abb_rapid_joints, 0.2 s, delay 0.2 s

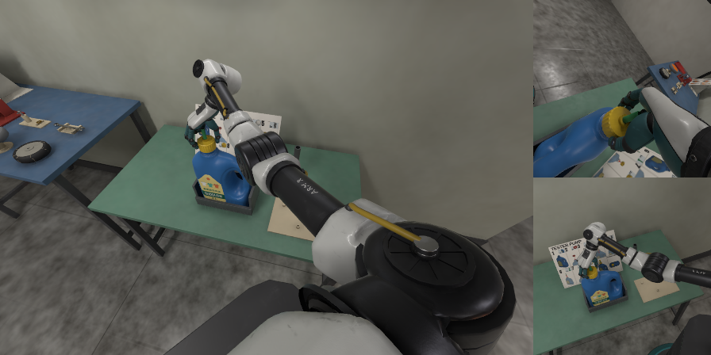R joints 66 9 43 40 -98 -70, 644 -218 324, 0 0 -100, 31 95 0, 56, tips 15 9 124, 24 80 125, 6 80 126, -10 40 66, -21 39 60. Torso joints 405. Base. Head -36 49. Camera 61 -49 804, 52 -39 -76, -59 -81 1
MoveAbsJ [66.2,8.6,42.6,40.0,-98.1,-70.1], vmax, fine, tool0;
g_MoveTo 56.2;
Set_thumb [15.0,8.9,124.3];
Set_index [24.1,80.1,125.5];
Set_middle [5.8,80.1,125.7];
Set_ring [-9.6,40.4,65.8];
Set_little [-21.0,39.0,59.8];
Set_torso [405.0];
Set_base [0.0,0.0,0.0];
Set_head [-36.3,49.0];

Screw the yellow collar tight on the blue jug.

MoveAbsJ [64.4,8.7,46.0,39.9,-98.2,-67.2], vmax, fine, tool0;
g_MoveTo 38.3;
Set_thumb [16.2,30.6,122.6];
Set_index [22.6,70.6,124.5];
Set_middle [5.7,71.5,123.3];
Set_ring [-9.6,40.3,61.1];
Set_little [-20.2,40.1,55.0];
